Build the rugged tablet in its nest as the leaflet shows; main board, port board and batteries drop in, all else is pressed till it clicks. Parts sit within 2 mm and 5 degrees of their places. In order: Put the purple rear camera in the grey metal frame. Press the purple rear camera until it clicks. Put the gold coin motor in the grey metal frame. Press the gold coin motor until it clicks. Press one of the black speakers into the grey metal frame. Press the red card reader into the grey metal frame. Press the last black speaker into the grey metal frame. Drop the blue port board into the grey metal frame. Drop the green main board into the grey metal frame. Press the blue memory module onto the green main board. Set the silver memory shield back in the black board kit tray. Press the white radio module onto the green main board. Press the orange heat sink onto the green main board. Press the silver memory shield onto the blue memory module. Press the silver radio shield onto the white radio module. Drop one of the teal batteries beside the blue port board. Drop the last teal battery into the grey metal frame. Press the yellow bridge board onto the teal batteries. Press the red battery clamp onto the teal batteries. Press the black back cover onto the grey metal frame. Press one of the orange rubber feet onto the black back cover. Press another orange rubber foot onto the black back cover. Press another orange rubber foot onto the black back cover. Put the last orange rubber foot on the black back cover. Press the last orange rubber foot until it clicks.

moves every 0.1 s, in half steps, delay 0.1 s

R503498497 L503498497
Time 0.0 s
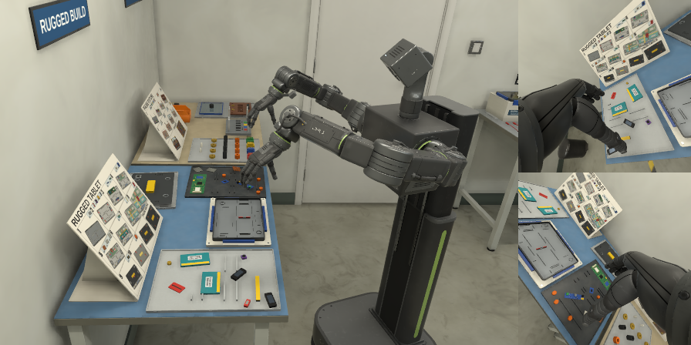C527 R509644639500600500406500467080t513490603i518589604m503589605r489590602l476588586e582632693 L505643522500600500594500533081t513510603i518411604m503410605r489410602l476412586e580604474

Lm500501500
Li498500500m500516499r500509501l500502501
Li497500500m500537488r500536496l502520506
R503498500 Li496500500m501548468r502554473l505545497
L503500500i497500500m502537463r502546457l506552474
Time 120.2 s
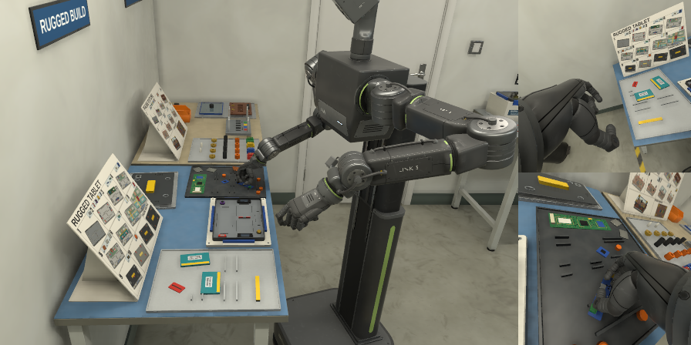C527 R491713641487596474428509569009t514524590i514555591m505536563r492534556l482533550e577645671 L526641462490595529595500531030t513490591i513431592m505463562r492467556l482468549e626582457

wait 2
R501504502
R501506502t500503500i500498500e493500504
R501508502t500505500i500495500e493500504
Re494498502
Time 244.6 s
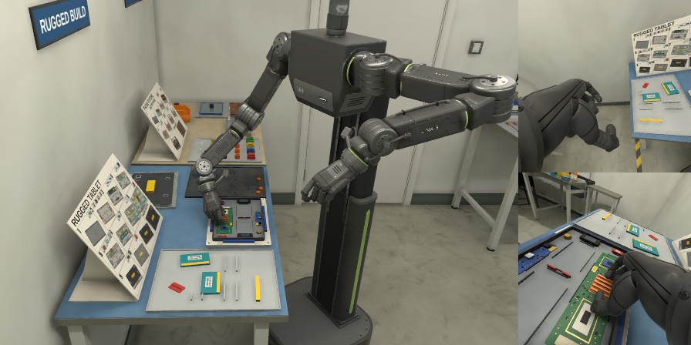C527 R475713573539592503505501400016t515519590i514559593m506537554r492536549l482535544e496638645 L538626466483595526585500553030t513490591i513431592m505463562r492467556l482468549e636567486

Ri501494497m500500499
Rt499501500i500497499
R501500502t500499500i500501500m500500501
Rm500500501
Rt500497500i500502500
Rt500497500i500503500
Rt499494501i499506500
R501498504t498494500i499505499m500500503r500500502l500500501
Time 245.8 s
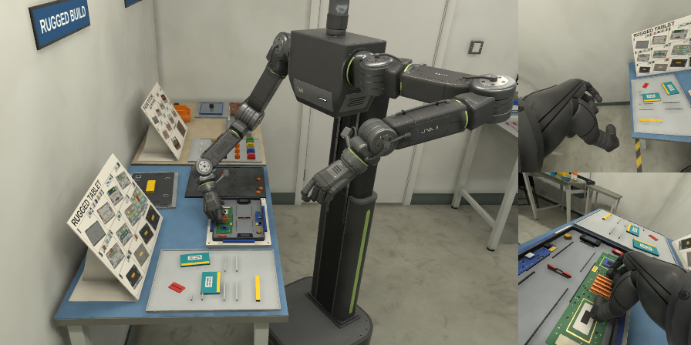C527 R475713573539592502505501400026t514513590i513565592m506537560r492535553l482534548e496638645 L538626466483595526585500553030t513490591i513431592m505463562r492467556l482468549e636567486

R501498502i500499500m500500502r500500502l500500501
R501492502l500500501
R501486502
R501474502
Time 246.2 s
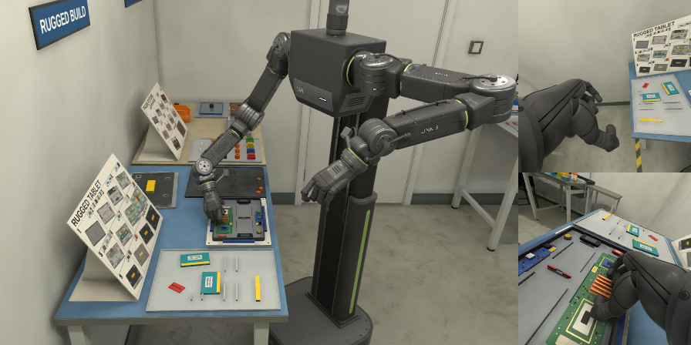C527 R475713573539592502505500400024t514514590i513565592m506537562r492534555l482533549e496638645 L538626466483595526585500553030t513490591i513431592m505463562r492467556l482468549e636567486

R501462502l501500501
R503444503
R504426502
R503406503
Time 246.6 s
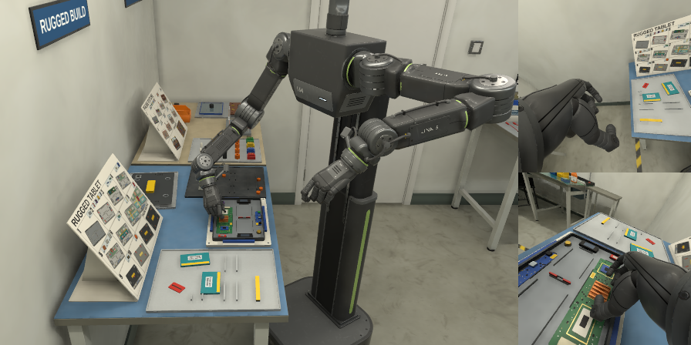C527 R475705573539592503505501400024t514514590i513564592m506537562r492534555l482533550e496637650 L538626466483595526585500553030t513490591i513431592m505463562r492467556l482468549e636567486

R500390500499500498500
R501392502
R501406502
R503428503
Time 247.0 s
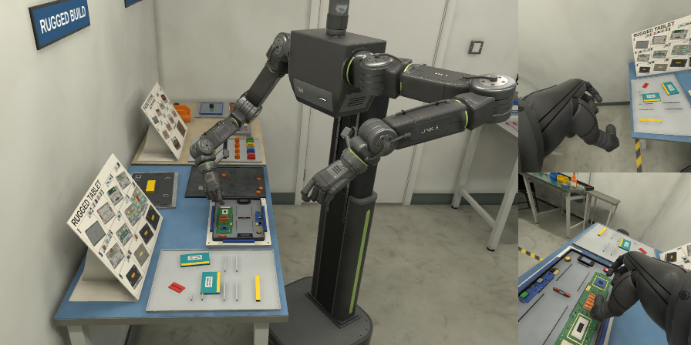C527 R475690573539592502505500400024t514514590i513564592m506537562r492534555l482533550e494634656 L538626466483595526585500553030t513490591i513431592m505463562r492467556l482468549e636567486

R501450502
R501468502
hold
hold
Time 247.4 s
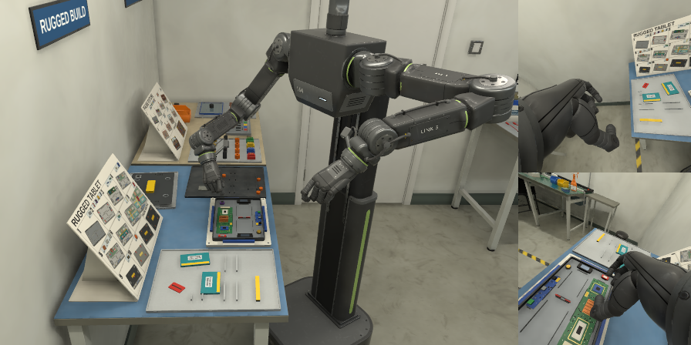C527 R475683573539592502505500400024t514514590i513564592m506537562r492534555l482533550e492633658 L538626466483595526585500553030t513490591i513431592m505463562r492467556l482468549e636567486

hold
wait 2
R503508503e500508500 L501506502e499508498
R501522502e500522500 L501522502e499524498
R501542502e500540500 L501540502e499540498
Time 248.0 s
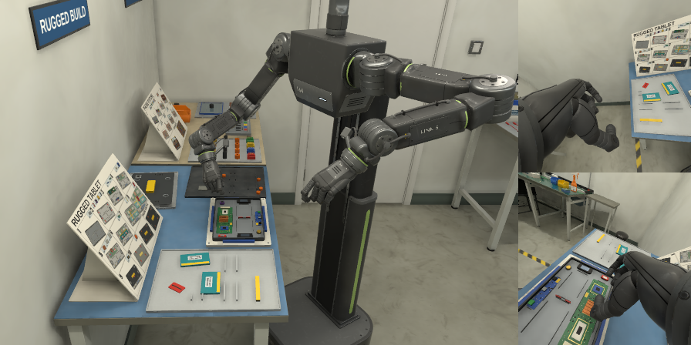C527 R476684573539592502505500400024t514514590i513564592m506537562r492534555l482533550e492633658 L538627466483595526585500553030t513490591i513431592m505463562r492467556l482468549e636568486

R501558502e500554497 L500556503e499552498
R501566502e500560497 L501564504e499558498
R500564503e502562499 L501564504e499560498
R500552503e498558501 L503552503e501560502
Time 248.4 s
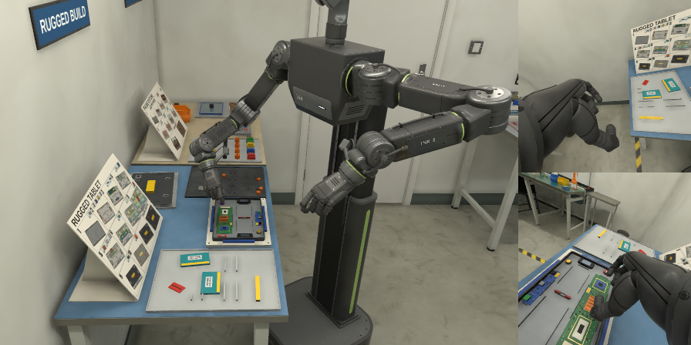C527 R476693573539592502505500400024t514514590i513564592m506537562r492534555l482533550e492642658 L538636466483595526585500553030t513490591i513431592m505463562r492467556l482468549e636576486

R500532503e498542501 L503534503e501544502
hold
L500504503
L500500503
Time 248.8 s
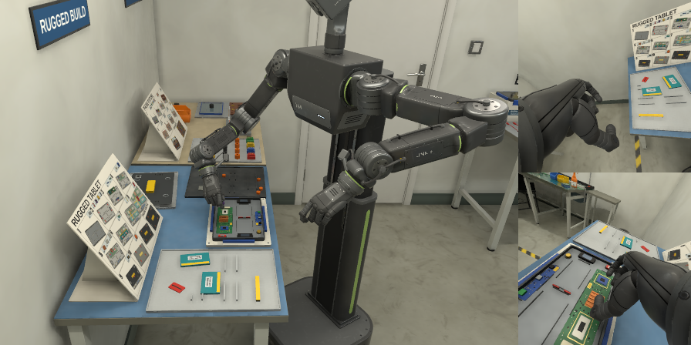C527 R475697573539592502505500400024t514514590i513564592m506537562r492534555l482533550e492647658 L538640466483595526585500553030t513490591i513431592m505463562r492467556l482468549e636582486

hold
R501502502
hold
Rt500499500i500501500
R499500511
R492502522
R485504541499500498500
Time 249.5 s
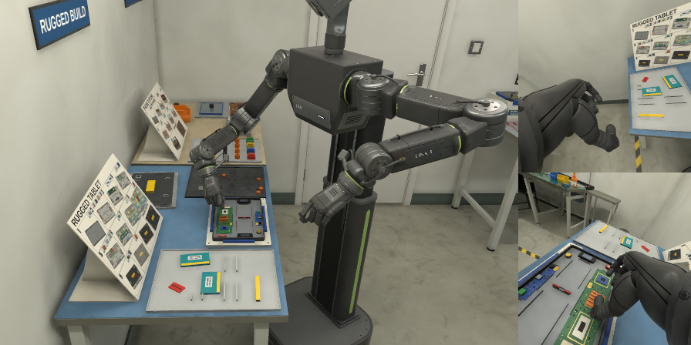C527 R475698574539592502505500400025t514513590i513565592m506537562r492534555l482533550e492647659 L538640466483595526585500553030t513490591i513431592m505463562r492467556l482468549e636582486

R477508559499500496500
R467512585
R455516608500500494500
R448520622500500494500
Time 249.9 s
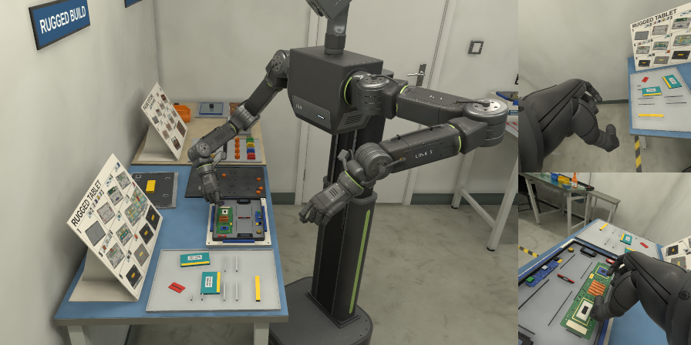C527 R472699582541591502505500400026t514513590i513565592m506537562r492534555l482533550e492644665 L538640466483595526585500553030t513490591i513431592m505463562r492467556l482468549e636582486

R444520626501500492500e489464549
R444518626501500492500e481458545
R444516626501502492500e475454542
R444514626e472452534
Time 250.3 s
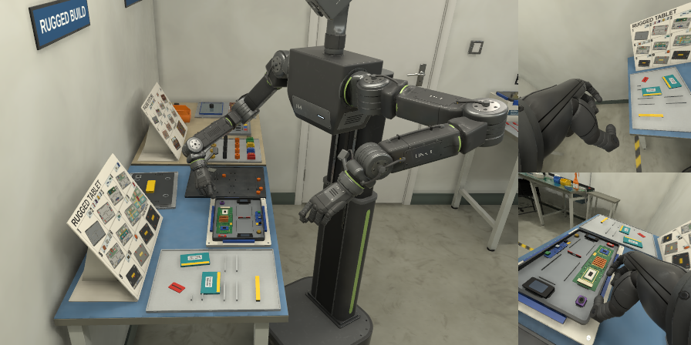C527 R463702601545590502505500400026t514513590i513565592m506537562r492534555l482533550e490638672 L538640466483595526585500553030t513490591i513431592m505463562r492467556l482468549e636582486

R447514626500502494500e469452529
R447516626500500494500e462450517
R445516627499500493500e457454505
R447516620500500494500e455464493
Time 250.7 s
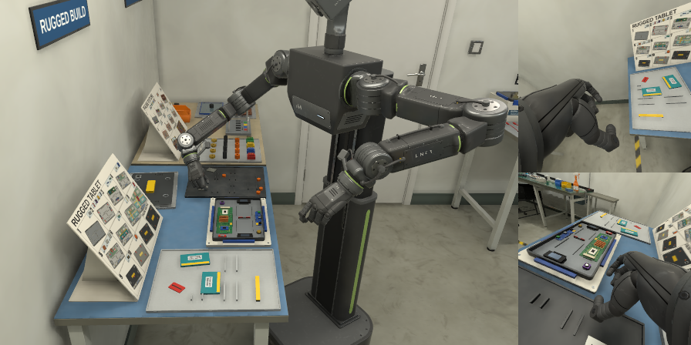C527 R455705620548588501504499400026t514513590i513565592m506537562r492534555l482533550e485631676 L538640466483595526585500553030t513490591i513431592m505463562r492467556l482468549e636582486

R452516611500502494500e458476481
R463514589502500496500e464484476
R471510569e471490475
R482506547502500499500e478492480
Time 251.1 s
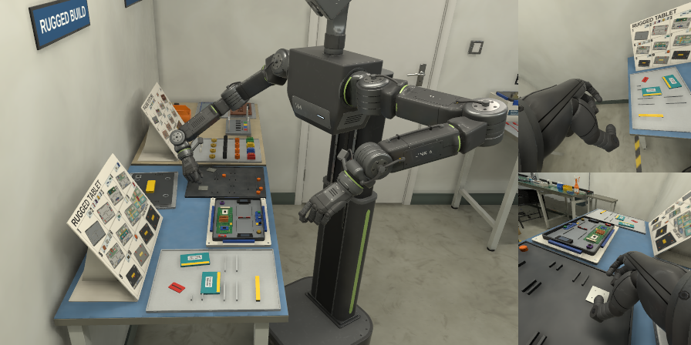C527 R448707636551586501504499400026t514513590i513565592m506537562r492534555l482533550e479628673 L538640466483595526585500553030t513490591i513431592m505463562r492467556l482468549e636582486

R489502527e483496486
R494500515
hold
hold
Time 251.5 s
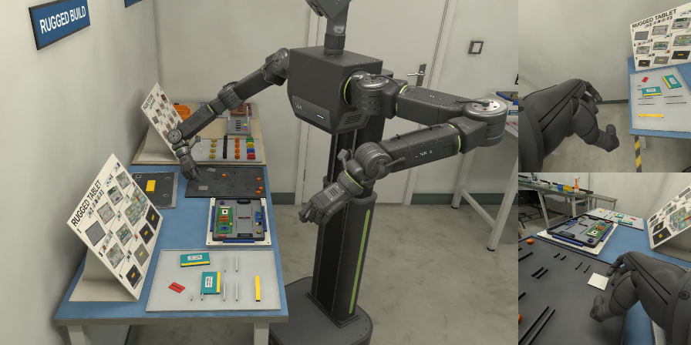C527 R446708641551586501503499400026t514513590i513565592m506537562r492534555l482533550e478627671 L538640466483595526585500553030t513490591i513431592m505463562r492467556l482468549e636582486

hold
hold
R506504492
R513510481
R523518468
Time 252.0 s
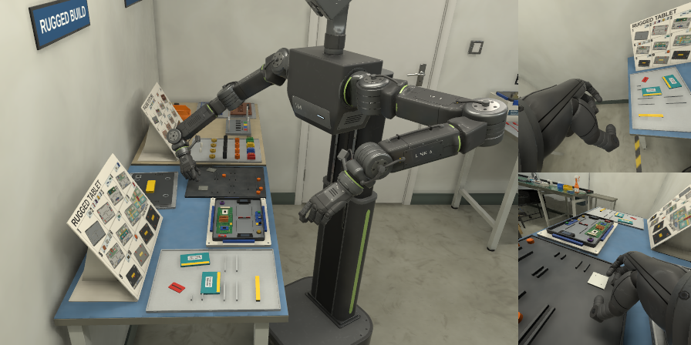C527 R446708640551586501503500400026t514513590i513565592m506537562r492534555l482533550e478627671 L538640466483595526585500553030t513490591i513431592m505463562r492467556l482468549e636582486

R526526460
R523532468
R516534479
R508528491
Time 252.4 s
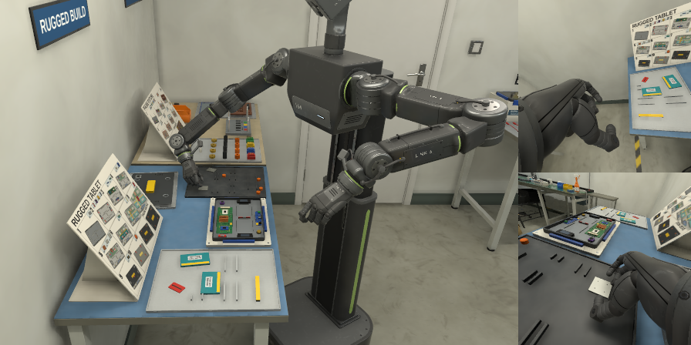C527 R449713635551586501503500400026t514513590i513565592m506537562r492534555l482533550e479630669 L538640466483595526585500553030t513490591i513431592m505463562r492467556l482468549e636582486

R503522495
R502514499
hold
hold
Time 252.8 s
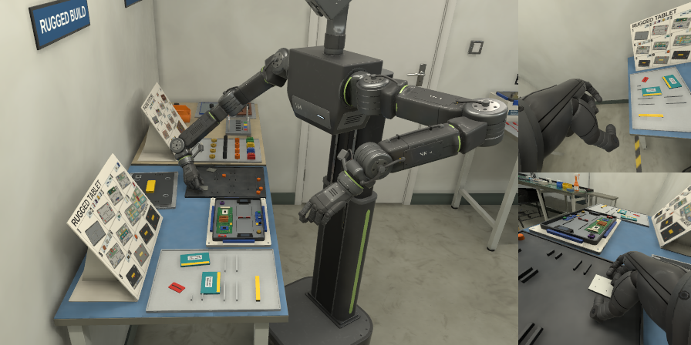C527 R450716634551586501503499400026t514513590i513565592m506537562r492534555l482533550e479632666 L538640466483595526585500553030t513490591i513431592m505463562r492467556l482468549e636582486

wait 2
R504502499
R506504498t500502500i500497500
Rt500504500i501495500
hold
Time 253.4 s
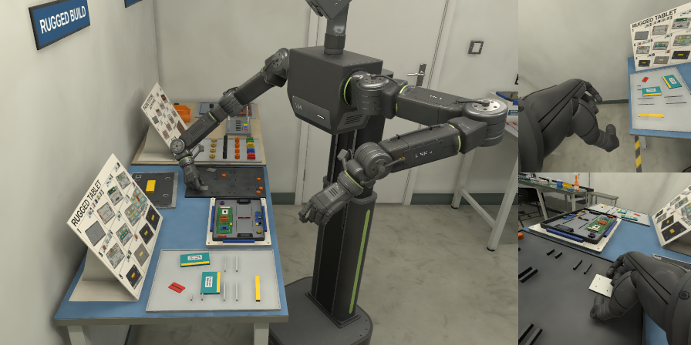C527 R450716634551586501503499400023t514514590i513563591m506537562r492534555l482533550e479632666 L538640466483595526585500553030t513490591i513431592m505463562r492467556l482468549e636582486

Rt500503500i500495500
Rt500502500i500495500
Ri500495500
Rt500503500i501495500
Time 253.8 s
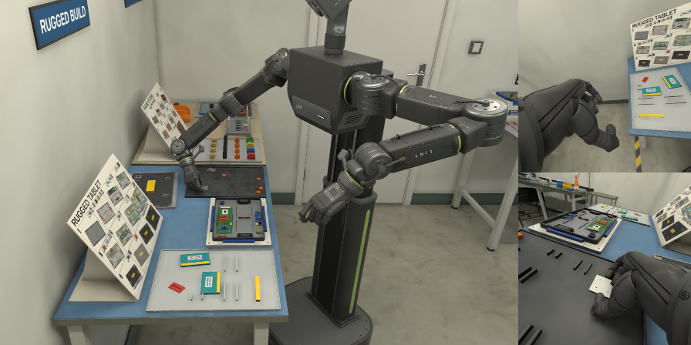C527 R450716634551586501503500400018t514516590i514558592m506537562r492534555l482533550e479632666 L538640466483595526585500553030t513490591i513431592m505463562r492467556l482468549e636582486

Rt500501500i500499500
Rt500503500i501497499m500500498r500500499l500500499
Rt500504499m500500497r500500497l500500498
Rt500505499i501495498
Rm500500497l500500498
R503500500m500500497r500500498l500500498
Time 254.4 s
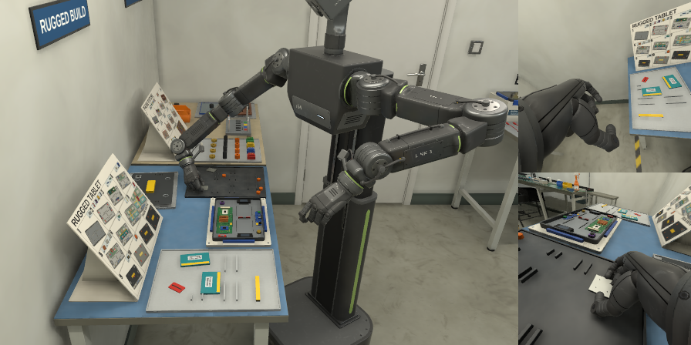C527 R450716634551586501503500400017t515518591i515558592m506537559r492534553l482533548e479632666 L538640466483595526585500553030t513490591i513431592m505463562r492467556l482468549e636582486

R503496500r500500498
R503492500
R503486500t499503498m500500497r500500498l500501498
R503474497t499502499i500496499m500500498r500501498
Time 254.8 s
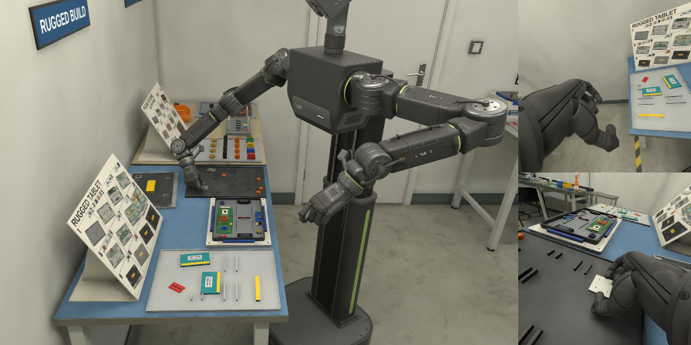C527 R450716634551586501503500400016t515518591i515558592m506537557r492534551l482533546e479632667 L538640466483595526585500553030t513490591i513431592m505463562r492467556l482468549e636582486

R505462493m500500499r500501499
R509452479m500500501
R516448460500500503500r500500501l500500501
R527456430e500470531
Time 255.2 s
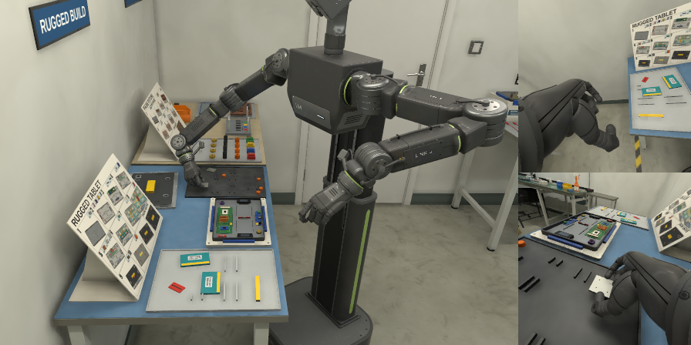C527 R451710631551586502504500400016t514518591i514558592m506537556r492535550l482534545e480628673 L538640466483595526585500553030t513490591i513431592m505463562r492467556l482468549e636582486

R535466402500500506500
R543480383500500506500
R546490372498500507500i501495498m500500501
R548494368498500507500t500503498
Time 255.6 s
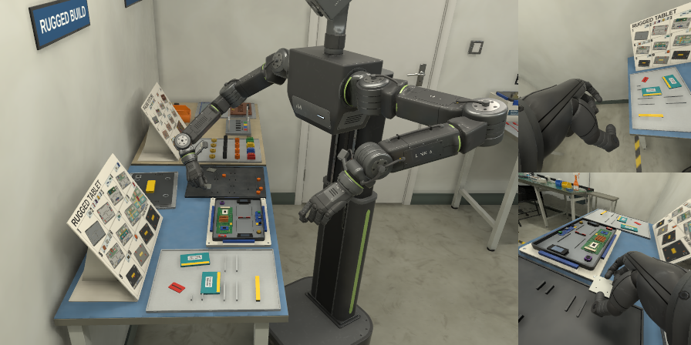C527 R457706616548588502504501400016t514518591i514558592m506537556r492535550l482534546e480626675 L538640466483595526585500553030t513490591i513431592m505463562r492467556l482468549e636582486

R548496368498500507500i501494498m500500499r499500499l500500499
R549496369498500507500e488524458
R551496368498500507500m500500498r500501498e486526449
R551496368498500507500l500500499e485526442
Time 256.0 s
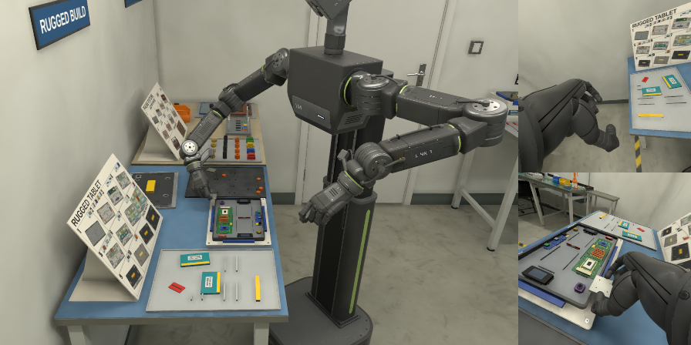C527 R464706595545589502504500400016t514518591i514558592m506537555r491535549l482534545e478630669 L538640466483595526585500553030t513490591i513431592m505463562r492467556l482468549e636582486

R548496368498500507500r500501499
R548496368498500507500
R549498369498500507500
R546502380498500507500
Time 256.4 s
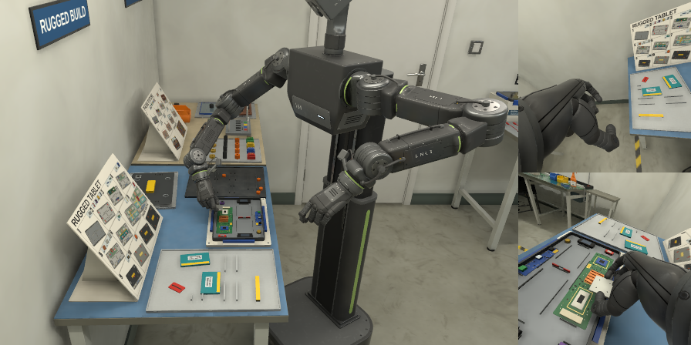C527 R471705575542591502504500400016t514519591i514558592m506537555r491536548l481534544e476634658 L538640466483595526585500553030t513490591i513431592m505463562r492467556l482468549e636582486

R540510396498500507500
R531518425
R521524451
R512522474
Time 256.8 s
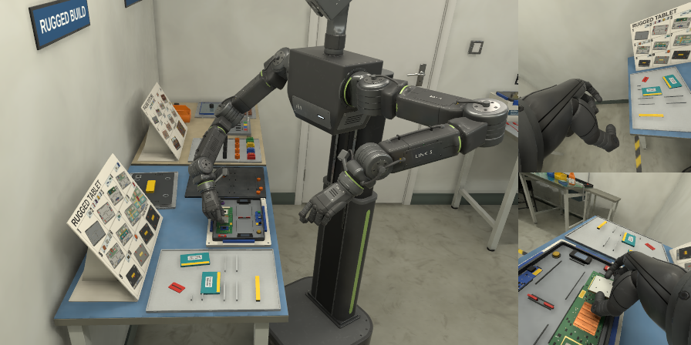C527 R476708561540592502505500400016t514519591i514558592m506537555r491536548l481534544e477639648 L538640466483595526585500553030t513490591i513431592m505463562r492467556l482468549e636582486

R507516489500500503500i501495498
Rt499501499l501500500
R501504502m500500501r500499501l501500501
Ri500496498r500499502
